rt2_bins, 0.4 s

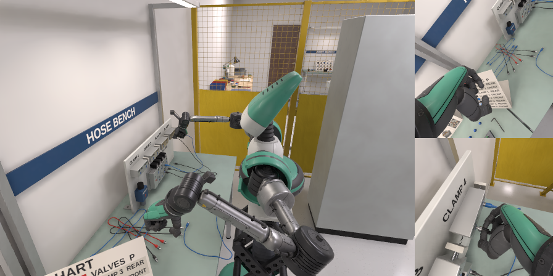R 606 -476 225, 53 21 -83, -4 -96 -27, 0, tips 17 36 106, 19 56 108, 7 45 63, -10 43 56, -22 41 51. L 290 482 380, 0 0 -100, -91 42 0, 10, tips 17 -29 107, 18 -65 108, 6 -44 74, -10 -40 66, -21 -39 60. Base. Camera 77 950 886, 18 -90 -40, -98 -20 -1

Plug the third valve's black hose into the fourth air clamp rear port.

0 129 128 131 128 128 128 254 128 128 128 129 127 127 128 128 128 128 128 128 128 128 128 128 128 128 128 128 128 229 128 128 128 128 128 128 128 128 128 128 128 128 128 128 128 128 128 128
